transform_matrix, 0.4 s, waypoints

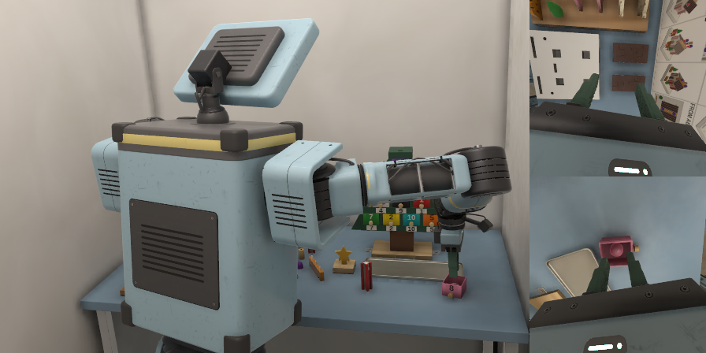R 445 -399 68, 1 -5 -100, -98 -20 0, 30. L 346 234 191, -5 31 -95, 99 14 -1, 62. Base. Camera -931 -794 765, 78 55 -28, 56 -83 -8
right matrix: 0.197 -0.980 0.009 0.445 -0.979 -0.197 -0.046 -0.399 0.046 0.000 -0.999 0.068; gripper: 0.030
left matrix: -0.126 0.991 -0.051 0.346 0.942 0.136 0.308 0.234 0.312 -0.009 -0.950 0.191; gripper: 0.062
base: 0.000 0.000 0.000

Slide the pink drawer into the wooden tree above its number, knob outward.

right matrix: 0.597 -0.794 0.114 0.436 -0.780 -0.608 -0.149 -0.398 0.187 0.000 -0.982 0.069; gripper: 0.062
left matrix: -0.127 0.991 -0.050 0.346 0.942 0.136 0.308 0.234 0.312 -0.008 -0.950 0.192
